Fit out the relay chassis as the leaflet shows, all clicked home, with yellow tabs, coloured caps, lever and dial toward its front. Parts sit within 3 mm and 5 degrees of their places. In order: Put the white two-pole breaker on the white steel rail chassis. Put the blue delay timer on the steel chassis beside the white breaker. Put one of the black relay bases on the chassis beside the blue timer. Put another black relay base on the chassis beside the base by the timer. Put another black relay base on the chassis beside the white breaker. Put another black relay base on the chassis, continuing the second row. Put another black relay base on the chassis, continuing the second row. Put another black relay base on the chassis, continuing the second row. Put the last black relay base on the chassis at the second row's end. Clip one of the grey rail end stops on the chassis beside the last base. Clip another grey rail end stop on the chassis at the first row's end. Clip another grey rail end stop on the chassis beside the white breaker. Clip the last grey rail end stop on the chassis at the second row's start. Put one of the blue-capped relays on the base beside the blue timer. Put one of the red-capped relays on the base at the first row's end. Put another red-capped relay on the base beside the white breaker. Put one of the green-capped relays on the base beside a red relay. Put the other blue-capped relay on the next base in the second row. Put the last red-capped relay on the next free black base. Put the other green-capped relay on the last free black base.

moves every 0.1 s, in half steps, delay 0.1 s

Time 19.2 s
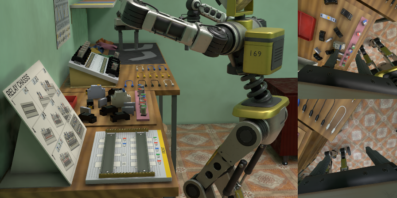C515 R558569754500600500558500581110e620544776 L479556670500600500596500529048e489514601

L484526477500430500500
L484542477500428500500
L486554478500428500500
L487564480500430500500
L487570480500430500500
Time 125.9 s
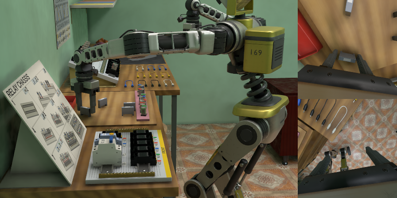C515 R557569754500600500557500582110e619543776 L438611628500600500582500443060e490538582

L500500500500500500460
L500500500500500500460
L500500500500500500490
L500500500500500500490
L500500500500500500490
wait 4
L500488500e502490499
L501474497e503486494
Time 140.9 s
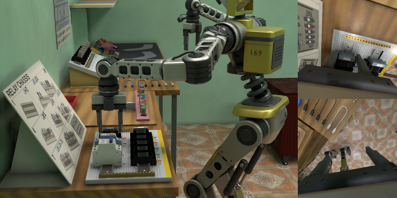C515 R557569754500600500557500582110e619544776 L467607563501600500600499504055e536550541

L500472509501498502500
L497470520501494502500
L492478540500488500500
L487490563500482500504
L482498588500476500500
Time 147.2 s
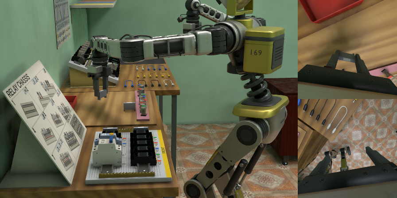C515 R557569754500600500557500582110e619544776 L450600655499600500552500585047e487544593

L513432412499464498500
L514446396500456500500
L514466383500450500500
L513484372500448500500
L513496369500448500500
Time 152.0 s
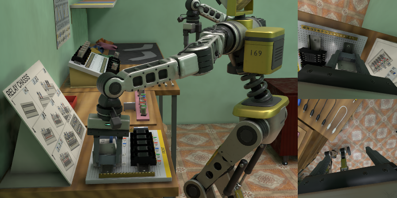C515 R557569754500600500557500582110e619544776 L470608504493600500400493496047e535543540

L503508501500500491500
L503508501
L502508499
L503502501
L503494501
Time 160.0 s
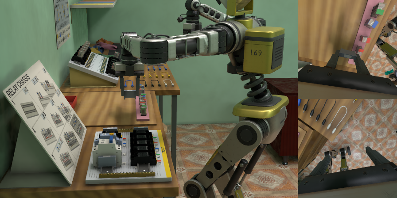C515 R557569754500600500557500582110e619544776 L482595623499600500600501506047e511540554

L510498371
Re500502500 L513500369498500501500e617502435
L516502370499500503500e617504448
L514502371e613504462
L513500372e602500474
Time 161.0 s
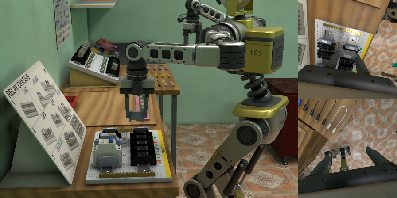C515 R557569754500600500557500582110e619544776 L490595556497600501600503505047e561540536

L515496368
L511496373499502503500
L506498380498502505500e500506500
L506502393e493508499
L506506411497500504500e488510499
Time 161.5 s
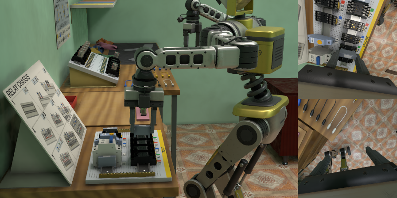C515 R557570754500600500557500582110e619544776 L494594521494600500600506505047e568540537

L504514437e488510499
L501524459e488508499
L499530476
L500532487
L499530494
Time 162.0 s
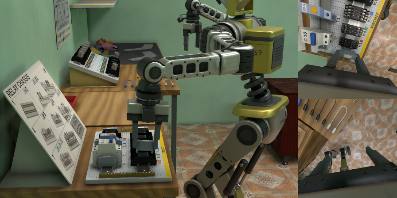C515 R557570754500600500557500582110e619544776 L496599505492600500600508505047e566543537

L499526498501500502500
L498518501
L498510501
L501506502
L501504502
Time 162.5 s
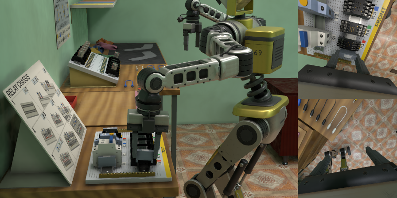C515 R557569754500600500557500582110e619544776 L496605504491600500600509504047e565545537

hold
hold
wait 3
L500506500
L498512501
L496510500
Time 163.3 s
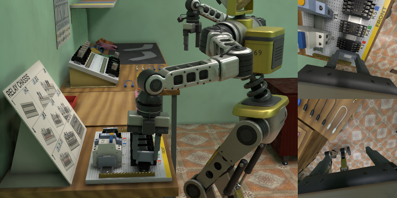C515 R557569754500600500557500582110e619544776 L496607504492600500600508504047e565545537

L491506500
L494504501502500495500
L496506500501500488500
L498510501501500488500
L500512500501500493500
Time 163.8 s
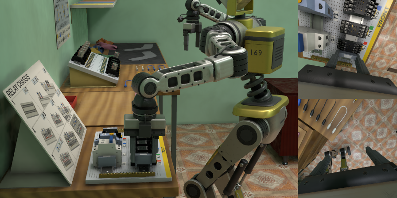C515 R557569754500600500557500582110e619544776 L495608505498600501600502504047e561545536

L500512500
L500512500499500498500
L497506499
L497498499
hold
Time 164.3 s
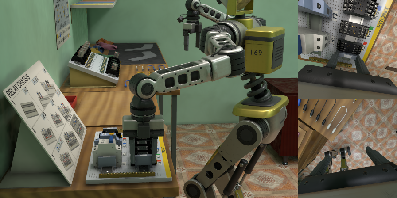C515 R557570754500600500557500582110e619544776 L495609505500600500600500504047e559544536

hold
hold
L497498499500500500514
L497498499500500500508
hold
L503498501
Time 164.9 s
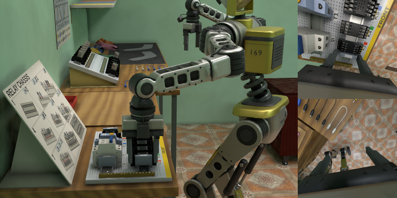C515 R557569754500600500557500582110e619544776 L495609505500600500600500504055e559544536

L503490501
L501478502e502498499
L501460506e504490498
L501450515e508484498
L500454538499502498500e513488500
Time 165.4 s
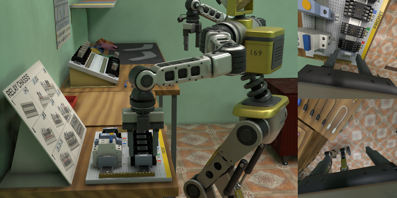C515 R557569754500600500557500582110e619544776 L495602506500600500600500504055e560543536

L496468563499504498503
L491486588500504500500
L488500608500504500493
L491502622502504499500e504502500
L495500629503504501500e500504500
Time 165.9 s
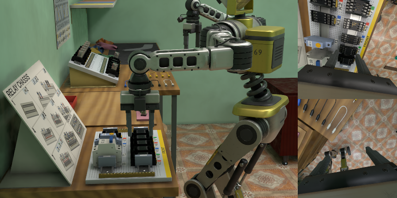C515 R557569754500600500557500582110e619543776 L493597528500600499600500501051e564540536

L496498628503504501500e493502499
L497500625502506499496e477498499
L499502629502506499500e460500501
L498502636502506499497e445500502
L496500637500506500500e430502505
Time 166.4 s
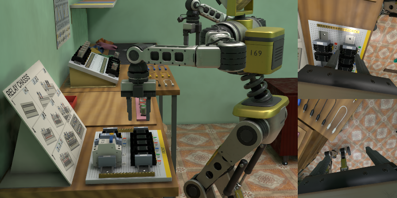C515 R557569754500600500557500582110e619544776 L492597563500600500600500496044e560540536

L497502634e415502510
L501500632502504499500e405500517
L503498631502506499496e396502529
L501498632503506501500
L501498632503506501500
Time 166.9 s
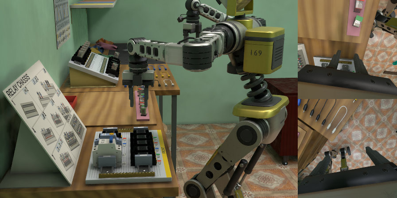C515 R557569754500600500557500582110e619544776 L491597600500600499600500491040e536540540

L503500631
L501502628502504499500
L503500623500506500500
L505500614
L509502604503504501500e432496591
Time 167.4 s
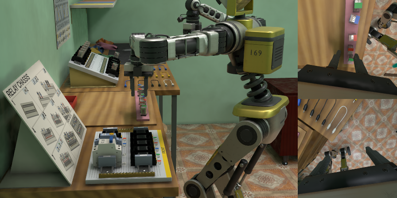C515 R557569754500600500557500582110e619544776 L491597635500600499599500486040e504540561

L510508589503504501500e450498582
L507516571e463502568
L502520553500502500500
L501514533
L502508517502502499500
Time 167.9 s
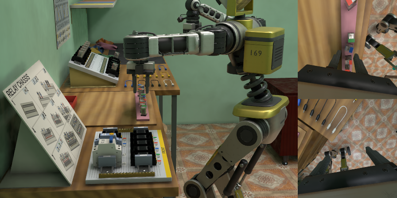C515 R557569754500600500557500582110e619544776 L493600655500600499599500484040e490540582

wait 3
L500500500
hold
hold
L503508501
L504518500500502500500
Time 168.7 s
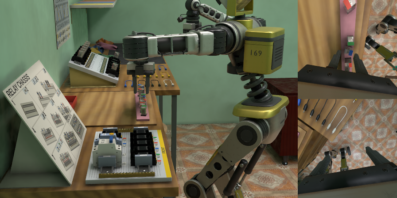C515 R557569754500600500557500582110e619544776 L493601656500600500599500483040e489541584

L504530503
L502536504
L501528502
L502518499
hold
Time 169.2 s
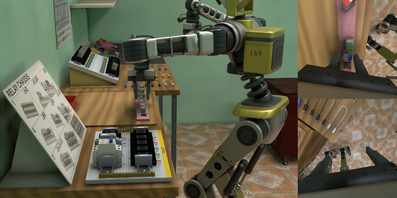C515 R557569754500600500557500582110e619544776 L493608657500600500598500482040e489544585

L500502500
L500500500500500500460
hold
hold
hold
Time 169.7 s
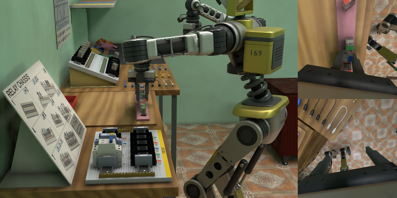C515 R557569754500600500557500582110e619544776 L494609657500600500598500482027e489544585

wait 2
L502490499
L502478499
L499460494
L494446485
L490450467500498500500
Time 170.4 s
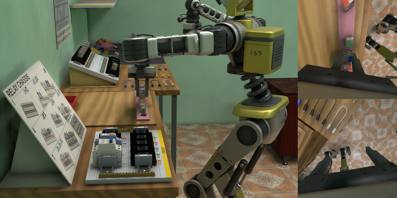C515 R557569754500600500557500582110e619544776 L494602655500600500598500483027e489542584

L485466445
L478482419500496500500
L473496399498494501500
L470504385498492501500
L469504379499492498500
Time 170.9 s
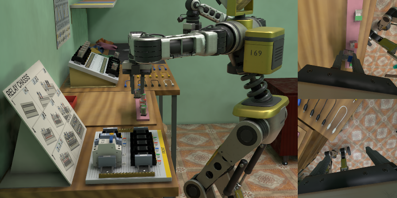C515 R557569754500600500557500582110e619544776 L488596635500600500599500486027e499540566

L471498378499494498500
L472494380498494501500
L472496380498492501500
Re502500499 L472498377500492500500e580506454
L473500374500494500500e576510463
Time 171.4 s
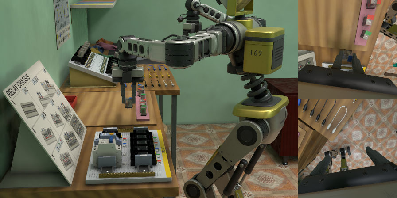C515 R557569754500600500557500582110e619544776 L481596601500600500600500493027e523539545

L473500374498494501500e565506473
L472500377498492501500e550504483
L468498381498492501500
L469500388498494501500
L473500395498494501500
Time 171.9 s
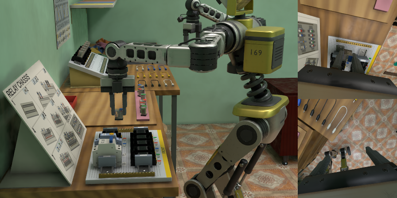C515 R557569754500600500557500582110e619544776 L473596564500600500600500501027e540541539

L477496408
L481494424500496500500e498504501
L484498447
L489502465498498501500
L493510481
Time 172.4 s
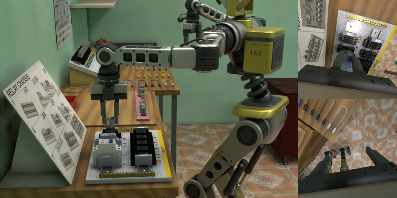C515 R557569754500600500557500582110e619544776 L469595547500600501600500504027e541541538

L496516493
L497520499
L500518500
L500512500
L500508500
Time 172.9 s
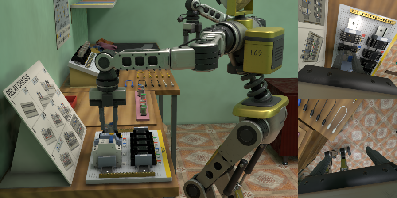C515 R557569754500600500557500582110e619544776 L468599545500600500600500504027e540540539

L500506500
hold
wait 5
L500502500
L498506501502500499500
L498508501
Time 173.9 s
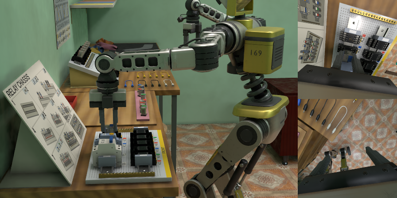C515 R557569754500600500557500582110e619544776 L468601545500600500600500504027e540540539

L501510502
L500510500
L500510500
L500512500
hold
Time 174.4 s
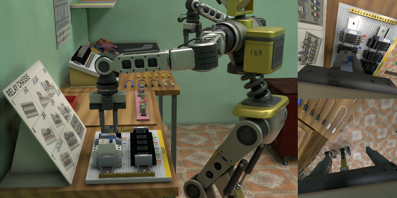C515 R557569754500600500557500582110e619544776 L468602545500600500600500504027e540540539

L500506500
L501498497
hold
hold
L499498498500500500514
L499500498500500500508
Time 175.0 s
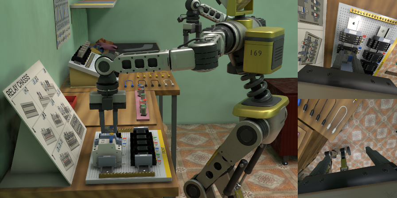C515 R557569754500600500557500582110e619544776 L468602545500600500600500504027e540540539

hold
L500496500
L500488500
L501480502
L503470510e500502500
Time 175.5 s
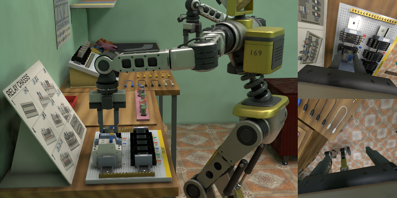C515 R557569754500600500557500582110e619544776 L468601545500600500600500504035e540540539

L506464520e502506499
L511472544500498500500e502502499
L517486568500496500504e500500500
L524496594e498500501
L530500611500496500500e492500502
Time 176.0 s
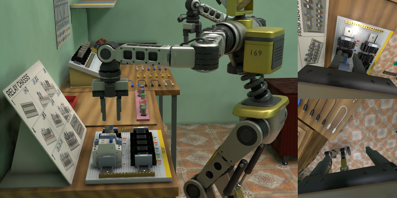C515 R557569754500600500557500582110e619544776 L470594554500600500600500506037e541541538

L538502622e482498505
L542502629500496500500e470498511
L542500634500496500500e455498514
L539500633502496499500e437498526
L538500634502496499504e424500535
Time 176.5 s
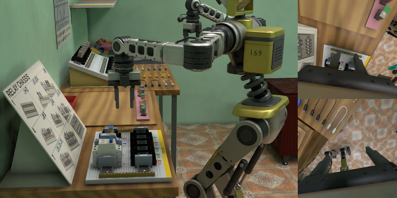C515 R557569754500600500557500582110e619544776 L480594588499600499600501509039e534540540

L538500634502496499500
L539500628502496499500
L538502622502496499497
L532510610502496499500
L527520596502496499500
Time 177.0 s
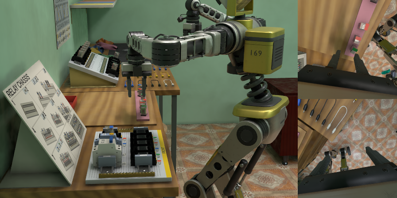C515 R557569754500600500557500582110e619544776 L490594623500600499599500513040e510540554

L521528575e444500565
L513532556
L507526535
L505516518
L502506508500498500500
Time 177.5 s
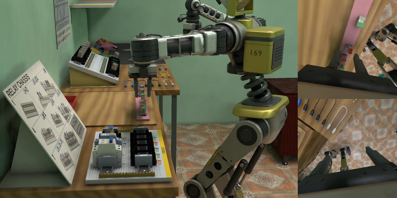C515 R557569754500600500557500582110e619544776 L494601642500600500599500514040e497541570

hold
hold
hold
hold
L500508500
L500518500
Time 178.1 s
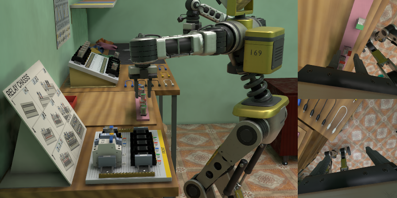C515 R557569754500600500557500582110e619544776 L494602643500600500599500515040e496541571

L498526501
L496530502
L498524501
L502514499
L502506499
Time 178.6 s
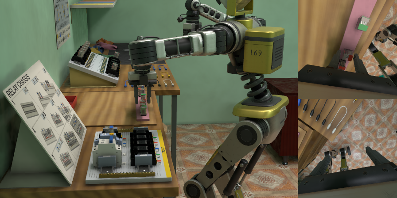C515 R557569754500600500557500582110e619544776 L494608643500600500599500515040e495543572

hold
L500500500
L500500500500500500460
hold
hold
hold
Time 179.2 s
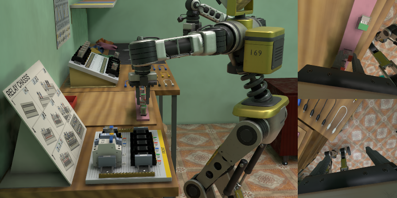C515 R557569754500600500557500582110e619544776 L494609643500600500599500515027e496543572

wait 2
L500490500
L500476500
L497456495
L493444486
L485448463500502500500
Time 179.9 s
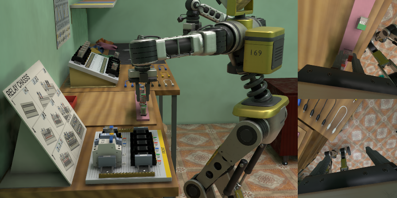C515 R557569754500600500557500582110e619544776 L494603643500600500599500515027e496542571

L480462439
L471480414500502500500
L465492397500504500500
L462498382499504498500
L463498377498504501500
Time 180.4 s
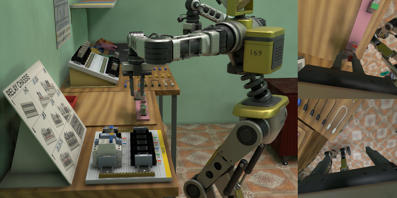C515 R557569754500600500557500582110e619544776 L487595620500600501599500513027e515539551

Re502500499 L463498377498506501500e582506446
L460496379
L456498381500504500500
L456500381498506501500
L458500384498506501500e535504489
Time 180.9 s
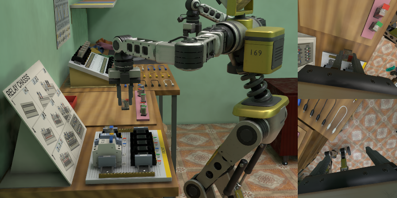C515 R557569754500600500557500582110e619544776 L478594590500600501600500509027e531540542

L464498390
L471500405498504501500
L479504421
L484504443
L486504464500502500500
